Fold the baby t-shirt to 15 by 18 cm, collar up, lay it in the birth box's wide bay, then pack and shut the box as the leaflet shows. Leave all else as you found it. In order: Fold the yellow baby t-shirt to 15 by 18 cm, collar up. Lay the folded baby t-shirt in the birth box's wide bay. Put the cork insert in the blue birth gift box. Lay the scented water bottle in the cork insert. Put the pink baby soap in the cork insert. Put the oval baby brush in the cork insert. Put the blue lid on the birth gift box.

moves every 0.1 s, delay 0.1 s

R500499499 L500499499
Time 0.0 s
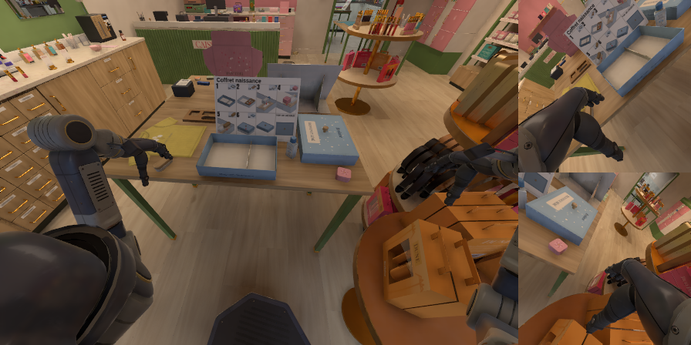C548 R623594324500600500525500597096t515488623i521606624m504606625r487607622l472604602e611602252 L419599344500600500475500403096t515512623i521394624m504394625r487393622l472396602e409615285 E514548

R500497499 L500497499
R500490499e500491501 L500490499e500491501
R500482499e500482500 L500482499e500482500
R500476499e500477500 L499477499e500478501
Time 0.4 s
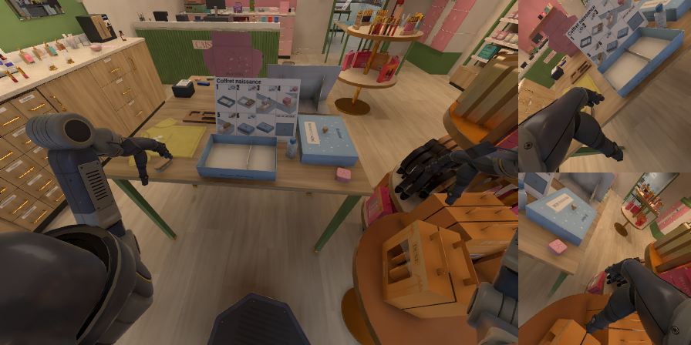C548 R624593324500600500525500597096t515488623i521606624m504606625r487607622l472604602e611602252 L419599344500600500475500403096t515512623i521394624m504394625r487393622l472396602e409615285 E514548

R499477498e500478501 L499477498e500478501
R499481499e499481500 L500480499e501480499
R500488499e498487499 L500488499e502487498
hold
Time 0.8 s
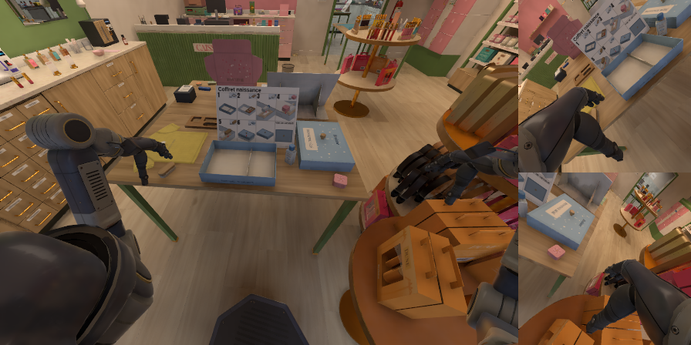C548 R624594324500600500525500597096t515488623i521606624m504606625r487607622l472604602e611602252 L419599344500600500475500403096t515512623i521394624m504394625r487393622l472396602e409615285 E514548

hold
hold
hold
hold
B501501500
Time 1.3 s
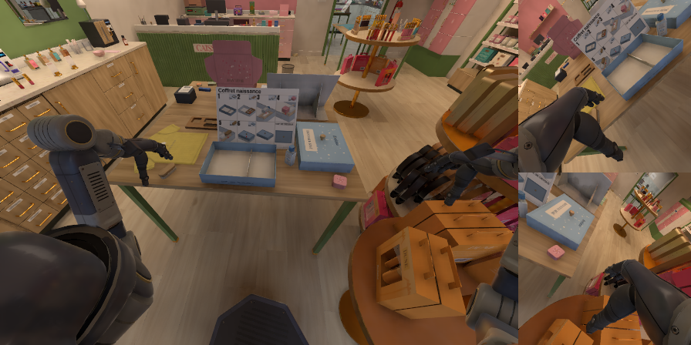C548 R624594324500600500525500597096t515488623i521606624m504606625r487607622l472604602e611602251 L419599344500600500475500403096t515512623i521394624m504394625r487393622l472396602e409615285 E514548

B503506501
B506512503
B510519504
B514526506
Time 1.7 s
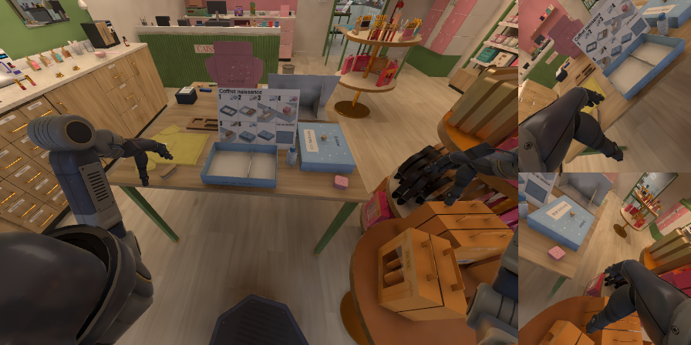C547 R623594324500600500525500597096t515488623i521606624m504606625r487607622l472604602e608602254 L418599345500600500475500403096t515512623i521394624m504394625r487393622l472396602e407615286 E514548

B517533507
B520538508
B522543509
B524548510
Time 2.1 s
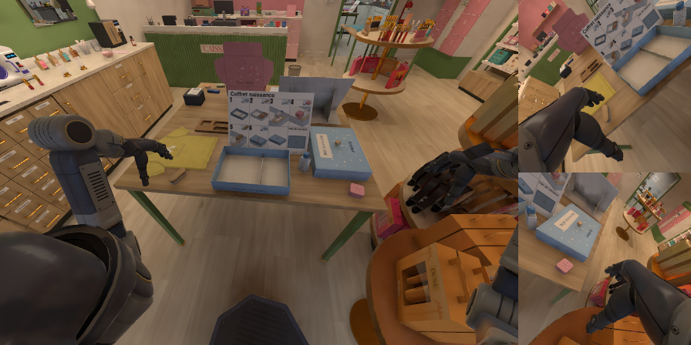C548 R623594324500600500525500597096t515488623i521606624m504606625r487607622l472604602e608602254 L419599345500600500475500403096t515512623i521394624m504394625r487393622l472396602e407615286 E514548

B527552511
B529555512
B530558513
B531561513
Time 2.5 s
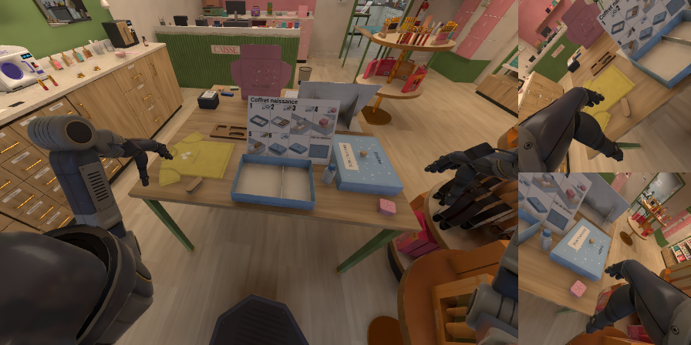C548 R623594324500600500525500597096t515488623i521606624m504606625r487607622l472604602e607602255 L419599344500600500475500403096t515512623i521394624m504394625r487393622l472396602e406615287 E514548

B532563514
B532563514
B532562513
B532562513
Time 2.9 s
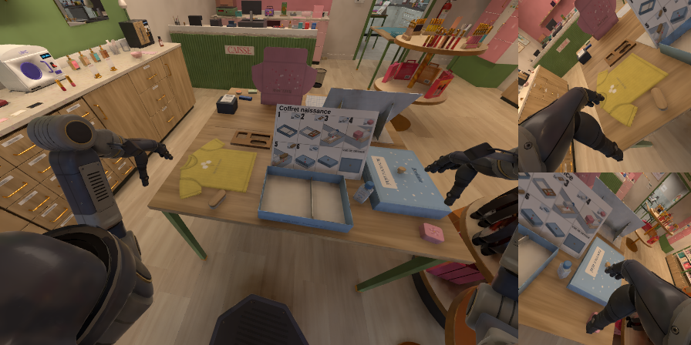C548 R624594324500600500525500597096t515488623i521606624m504606625r487607622l472604602e608602254 L419599344500600500475500403096t515512623i521394624m504394625r487393622l472396602e406615287 E514548

B531560513
L500499499 B529558513
B528554512
B526551511
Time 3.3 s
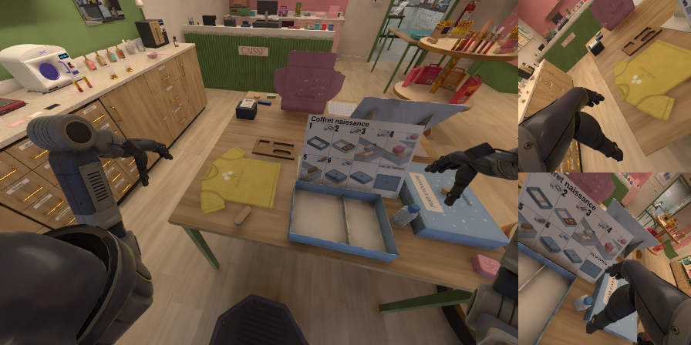C548 R624594324500600499525500597096t515488623i521606624m504606625r487607622l472604602e608602254 L419599344500600500475500403096t515512623i521394624m504394625r487393622l472396602e407615286 E514548

B524546510
B522541509
B519536508
B515530506
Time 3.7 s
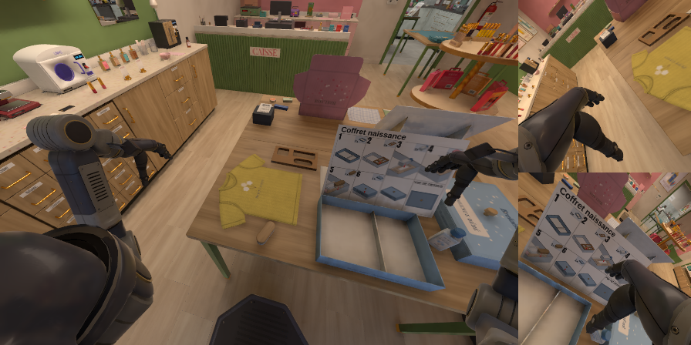C548 R624593324500600500525500597096t515488623i521606624m504606625r487607622l472604602e610602253 L419599344500600500475500403096t515512623i521394624m504394625r487393622l472396602e408615285 E514548

B512524505
B509517504
B505510502
hold
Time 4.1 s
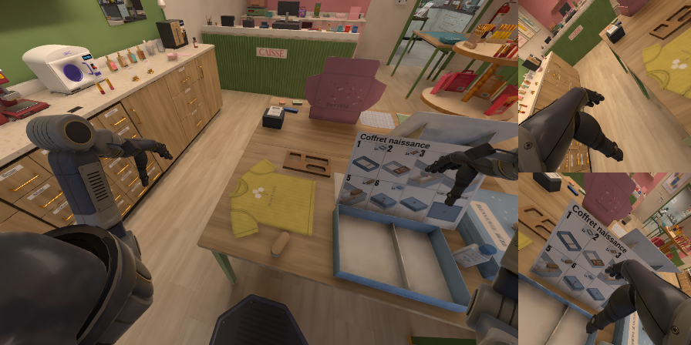C548 R624593324500600500525500597096t515488623i521606624m504606625r487607622l472604602e611602251 L419599344500600500475500403096t515512623i521394624m504394625r487393622l472396602e410615284 E514548

hold
hold
hold
hold
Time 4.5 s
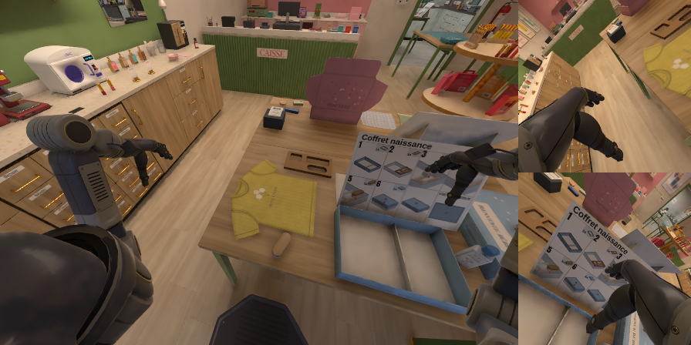C548 R623594324500600500525500597096t515488623i521606624m504606625r487607622l472604602e610602252 L419599344500600500475500403096t515512623i521394624m504394625r487393622l472396602e409615285 E514548

hold
hold
hold
R499500499t500501500i500499500m500499500r500499500 L501499499t500499500i500501500m500501500r500501500
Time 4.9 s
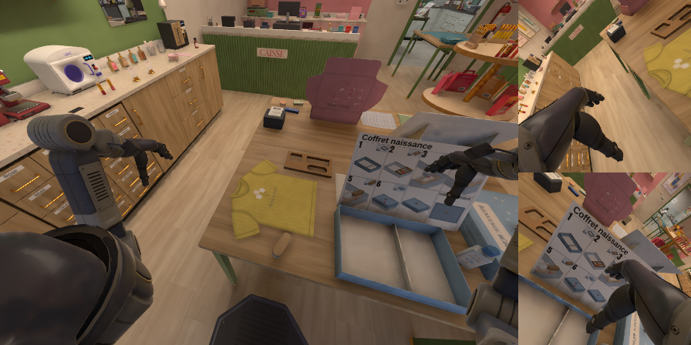C548 R624594324500600500525500597096t515488623i521606624m504606625r487607622l472604602e611602251 L419599344500600500475500403096t515512623i521394624m504394625r487393622l472396602e409615285 E514548

R490500501t500509501i500491501m500491500r500491500l500493504 L508500500t500491501i500509501m500509500r500509500l500507504e498499499
R480500503t500511501i500487501m500488500r500488500l500491505 L516502502t500489501i500513501m500512500r500512500l500509505e496498497
R467500506t500515501i500486501m500488500r500488500l501491504 L525503505t500485501i500514501m500512500r500512500l501509504e494497498
R457501509500501500500t500513500i500488500m500488500r500488500l501490504 L533503507500501500500t500487500i500512500m500512500r500512500l501510504e493494500
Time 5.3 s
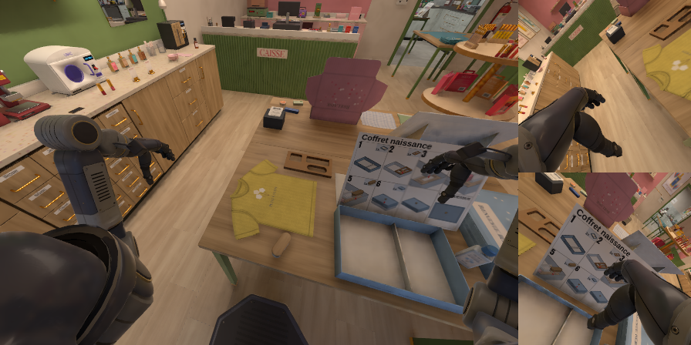C548 R618594325500600500525500597083t515498624i521594625m504596625r487597622l472597606e609603254 L424600345500600500475500403083t515502624i521406625m504404625r488403622l472403606e408614284 E514548

R455504510t500512500i500489500m500488500r500488500l500492503 L536504509t500488500i500511500m500512500r500512500l500508503e493492503
R455507510t500504500i500499500m500499500r500493500l500494502 L537505511t500496500i500501500m500501500r500507500l500506502e494491506
R457508509t501516499i500493500m500496500r500495500l500494500 L537507512t501484499i500507500m500504500r500506500l500506500e501495510
R459507508t500502500i500499500m500499500 L536508512501501499500t500498500i500501500m500501500r500503500e508499513
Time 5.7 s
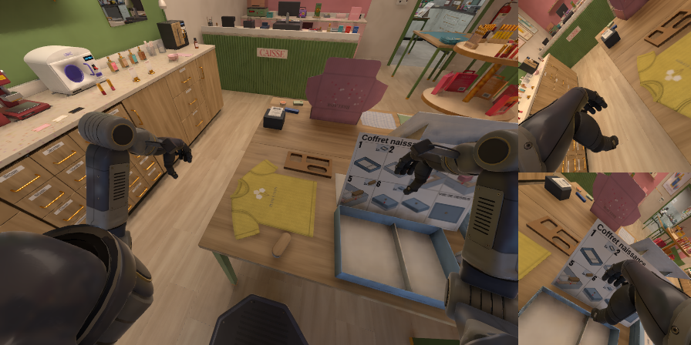C548 R598596330500600500526500597062t515510624i521585626m504587625r488584622l472587610e603606260 L440602350499600499474499403061t515490624i521415626m504413625r488415622l472413610e406611287 E514548

R461508508501501500500t501514498i500491499m500494499 L533510512t500486498i500509499m500506499
R462508509t499495500i500500499m500496500r500499500 L531511513t499505500i500500499m500504500
R463509509i500501500 L530510515i500499500
R464511508 L529510516
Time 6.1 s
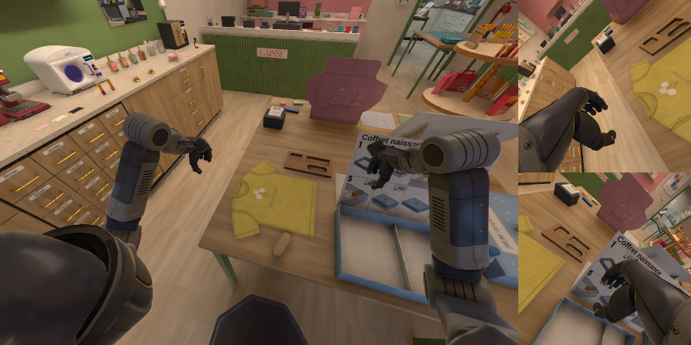C548 R581600334501600500527499596048t515517624i521579625m504582625r488582622l472584609e597608265 L454607356500600500473500404048t515483624i521421625m504418625r488418622l472416609e411611293 E514548

R465513511 L531513517
R467515515t500499500 L533516518
R470521521e487502510 L533520520
R474527526 L532523523
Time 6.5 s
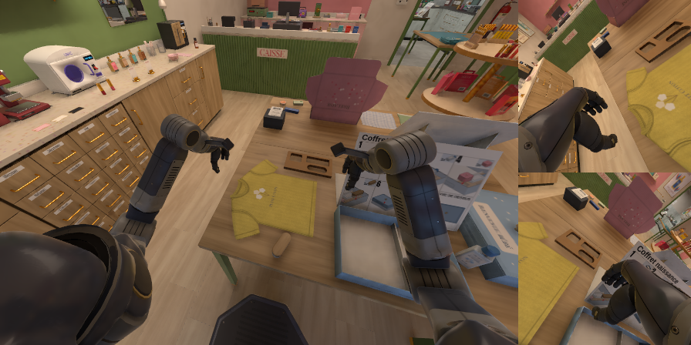C548 R566606341500600500527500596054t515512624i521581625m504581625r488582622l472584609e591610270 L468613365500600500473500404054t515488624i521418625m504419625r488418622l472416609e418611299 E514548

R478530528 L530526523
R482531528 L527528522
R486533526 L523529519
R490535523 L518529516
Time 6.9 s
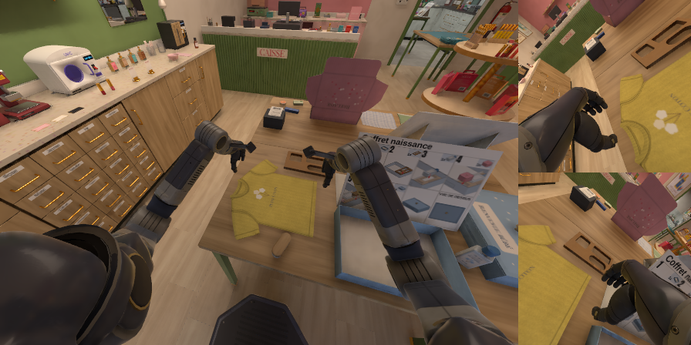C548 R556620353500600500527500596054t515512624i521581625m504581625r488582622l472584609e585612272 L481625375500600499473499404054t515488624i521418625m504419625r488418622l472416609e426612302 E514548

R494537519 L513528512
R497538515e495506496 L509527508
R500536511 L506525504
R502532507 L503523503
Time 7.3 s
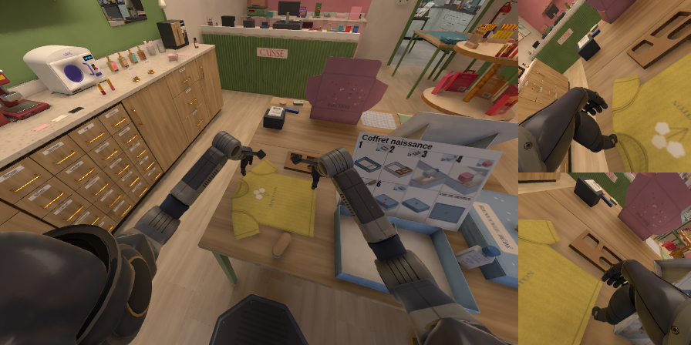C548 R554637361501600500527500596054t515512624i521581625m504581625r488582622l472584609e582614271 L487638380500600500473500404054t515488624i521418625m504419625r488418622l472416609e429615301 E514548

R502524504 L502518502
R502516503 L501512501
R501507501 L501505500
R500501500500500500500 L500502499
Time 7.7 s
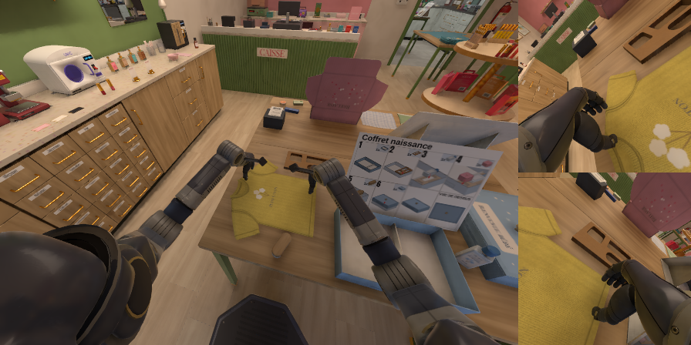C548 R554646364500600500527500596054t515512624i521581625m504581625r488582622l472584609e581616269 L487645381500600500473500404054t515488624i521418625m504419625r488418622l472416609e430617299 E514548

R500499499 L500500499
hold
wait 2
L500498499
R500498498 L500497498
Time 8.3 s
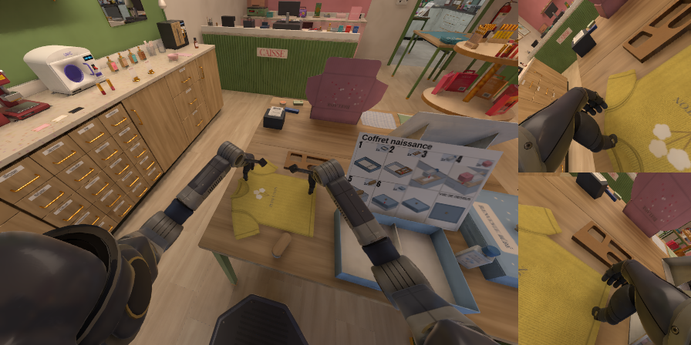C548 R554646364500600500527500596054t515512624i521581625m504581625r488582622l472584609e581616269 L487646381500600500473500404054t515488624i521418625m504419625r488418622l472416609e430617299 E514548

hold
hold
L500500499
hold
R501502500 L501503500
